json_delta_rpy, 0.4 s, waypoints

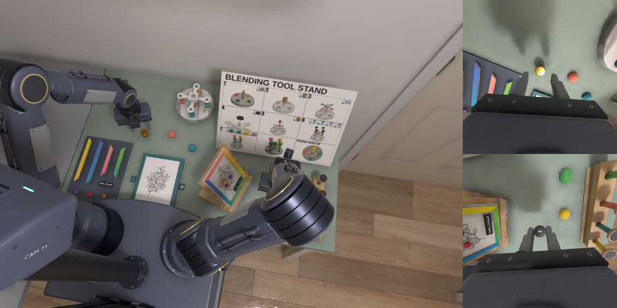R 278 -371 92, 0 0 -100, -7 -100 0, 24. L 444 125 68, 0 0 -100, 36 -93 0, 46. Base. Camera -9 -276 1105, 36 6 -93, 17 -99 0

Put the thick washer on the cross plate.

{"right": {"position": {"x": 45.4, "y": 69.3, "z": 119.5}, "rotation": {"roll": 0.3, "pitch": 0.1, "yaw": 0.0}, "grip": 0.19}, "left": {"position": {"x": 0.2, "y": 0.1, "z": -0.1}}, "base": {"forward": 0.2, "left": 0.1, "turn_left": 0.0}}
